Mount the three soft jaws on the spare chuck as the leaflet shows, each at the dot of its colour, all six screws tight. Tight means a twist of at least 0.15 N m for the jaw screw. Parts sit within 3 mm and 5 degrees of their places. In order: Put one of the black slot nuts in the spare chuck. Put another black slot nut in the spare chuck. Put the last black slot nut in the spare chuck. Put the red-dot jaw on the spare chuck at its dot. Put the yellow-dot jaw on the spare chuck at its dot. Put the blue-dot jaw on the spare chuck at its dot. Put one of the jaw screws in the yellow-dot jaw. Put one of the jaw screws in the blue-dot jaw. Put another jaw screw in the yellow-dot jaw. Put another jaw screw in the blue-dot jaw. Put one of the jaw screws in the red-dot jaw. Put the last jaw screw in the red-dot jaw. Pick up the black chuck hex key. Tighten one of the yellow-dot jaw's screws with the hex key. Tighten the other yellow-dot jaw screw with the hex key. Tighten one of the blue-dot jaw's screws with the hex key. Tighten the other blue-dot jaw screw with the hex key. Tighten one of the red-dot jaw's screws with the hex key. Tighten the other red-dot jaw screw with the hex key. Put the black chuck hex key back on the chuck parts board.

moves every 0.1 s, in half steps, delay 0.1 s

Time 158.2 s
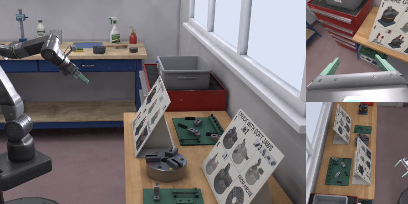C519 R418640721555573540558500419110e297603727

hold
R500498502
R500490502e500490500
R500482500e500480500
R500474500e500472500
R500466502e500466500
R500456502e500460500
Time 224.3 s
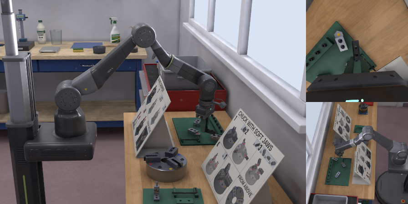C519 R569686663499600503433501426019e495571667

R476488412501594508500
R477492414501594508500
R477492416499592506500
R477492418499592508500
R478492420499594508500
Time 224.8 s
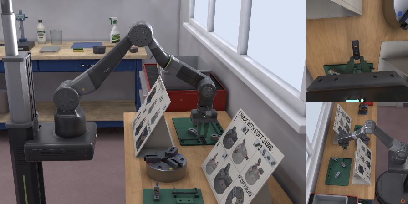C519 R563684641496600506400497496019e494569656

R480492420499594510500
R480492422497592510500
R478492422497592510500
R478492420497592510500
R477492418498592512500
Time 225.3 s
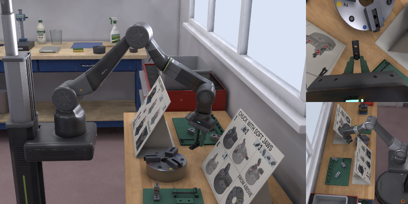C519 R557682618494599510441489580019e492568641

R477494418496594513500
R477494414496594513500
R475494413496592513500
R474496407496592515500
R473502403494592515500
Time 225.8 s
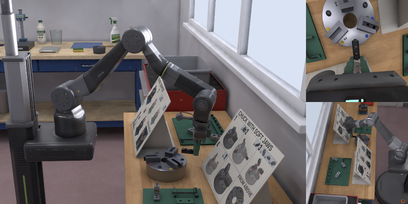C519 R551681596492599513516489598019e491571630

R472510397494588515500
R472518397494580515500
R478530420495556511500
R486536451497530504500
R493524481498512502500
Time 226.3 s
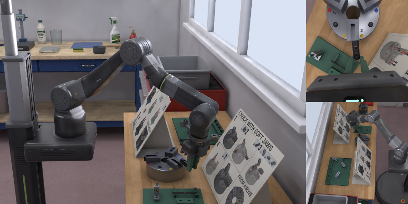C519 R544687569489598516581500559019e491581612

hold
hold
hold
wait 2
R497496504
hold
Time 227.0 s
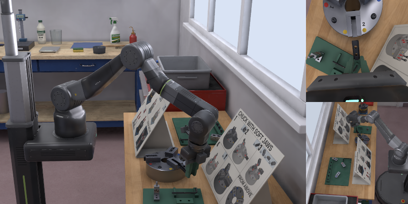C519 R544689568489598515582500557019e491582612

hold
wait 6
R493504507
R490510513
R491508511
R495502507
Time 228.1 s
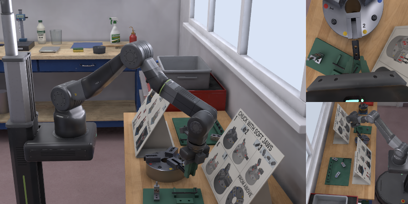C519 R543690569489598515582500557019e491581612

R497500504
hold
R498500502
R498500502500500498500
R496496502496500497500
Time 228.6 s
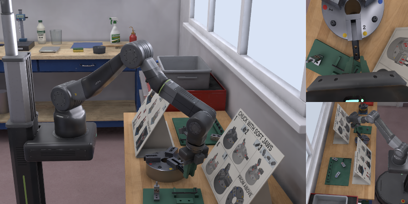C519 R542691570489598516582500557019e491581613

R496494502491500493500
R497490504489500491500
R497488504487500490500
R497488504485500490500
R497488506487500490500
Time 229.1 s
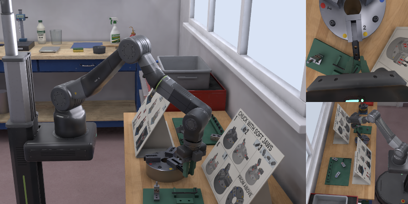C519 R542690570495600508582500557019e489576615

R495490507491500493500
R493494505496500497500
R493496507
R495496509
R495496507
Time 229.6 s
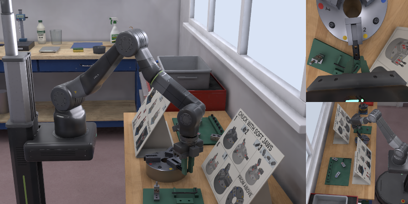C519 R541688571500600500582500557019e486571619

hold
hold
hold
R493498509
R486498518
R483498522
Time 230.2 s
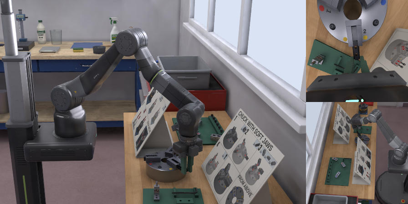C519 R540688573500600500582500557019e485570620

R483498522
R485498522
R484498520
R488498514
R493498509
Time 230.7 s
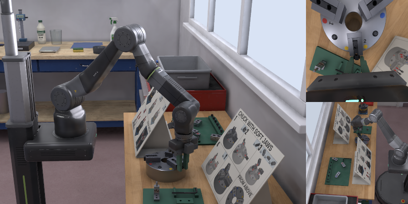C519 R536688578500600500582500557019e484567623

hold
R497498504
hold
hold
R498498500498500500511
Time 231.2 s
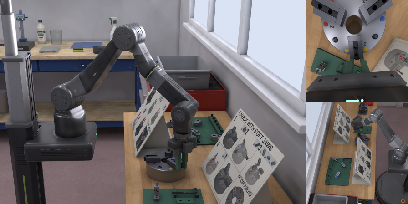C519 R536688579500600500582500557019e484566623

hold
hold
R498498502
hold
hold
R500486498500500500512
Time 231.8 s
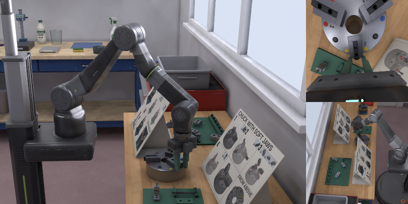C519 R536688579500600500582500557030e484566623

R504472499
R512456519
R524450545
R543460579500498500500
R556478606
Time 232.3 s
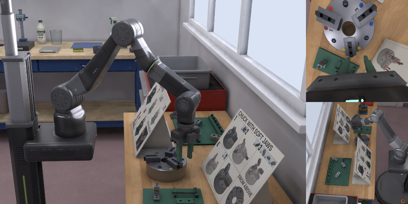C519 R542679588500600500582500557042e482562630

R562496619500498500500
R560506621500496498500
R556512624502496498500
R549512627502496500500
R537512632
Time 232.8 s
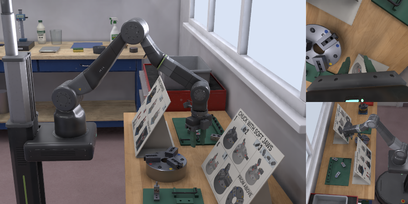C519 R558680620500600500580500560042e489565647

R527512634500496500500
R516512635
R508512636502496498500
R497512635
R489514635502498500500
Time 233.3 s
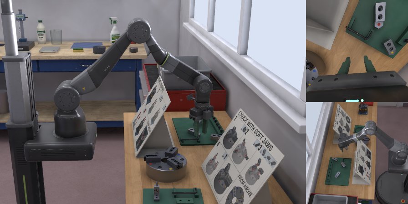C519 R563684657501600500578500562042e491566666

R485516633500498500500
R486520625500496500500
R489524600
R491526570
R494516535
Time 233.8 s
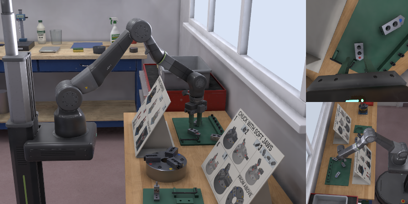C519 R561690687500600499577501564042e491570682

hold
R498498498502500500500
hold
hold
hold
hold
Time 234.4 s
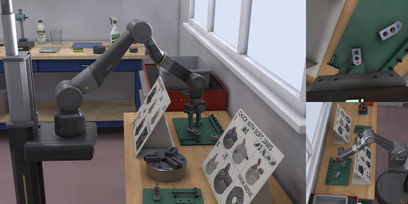C519 R560691688500600500577500564042e491570683

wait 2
R499512496
R499524496
R499530496
R499528496
R498522498
R498514498
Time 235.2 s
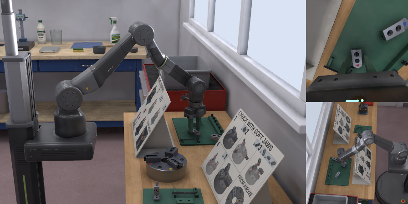C519 R561698687500600500577500564042e494574684

R498506500
hold
hold
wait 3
R499498496
hold
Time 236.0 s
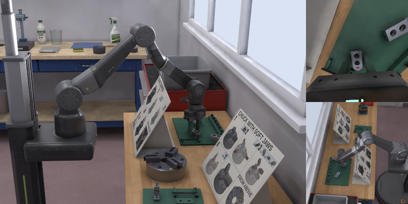C519 R561699687500600500577500564042e495575684

hold
hold
R498498498500500500460
R498498498500500500460
R498498498500500500460
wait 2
R498498500500500500471
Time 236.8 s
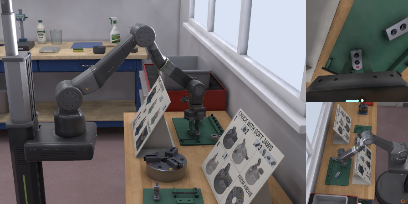C519 R561699687500600500577500564030e495575684

hold
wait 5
R498486498
R499468496
R500438488500494498500
R500416472500486500500
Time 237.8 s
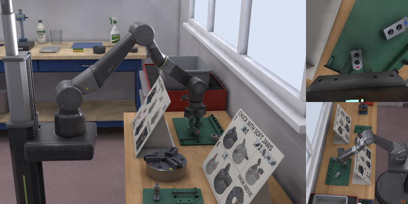C519 R561695687500600500577500564030e494573683

R502410439500476500500
R508420406500466500500
R511440384500460500500
R512460371500456500500
R507478366498454500500
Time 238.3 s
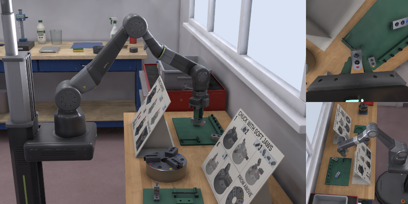C519 R563674661501600501551499586030e487562667

R499484367498452500500
R485486369498452500500
R467486371498454500500
R442488380498458500500
R422488393500462500500
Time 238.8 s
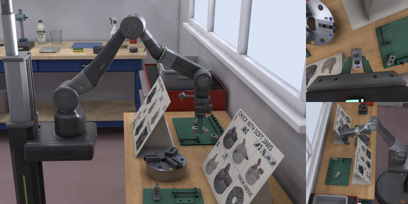C519 R558671629500600500514500599030e486560653

R402486410500468500500
R389488426498476500500
R381492437498486500500
R378496443
R378506447
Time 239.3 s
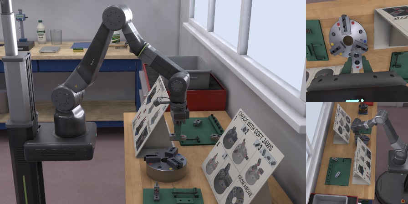C519 R530669607501600500492500600030e471550642

R387518452
R417532466
R449540480
R477528491
R492510499
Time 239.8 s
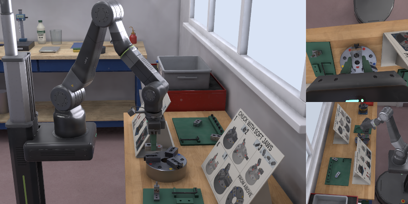C519 R508677597500600500492500600030e462546636

hold
R498498502
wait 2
R498498502
R499498504
hold
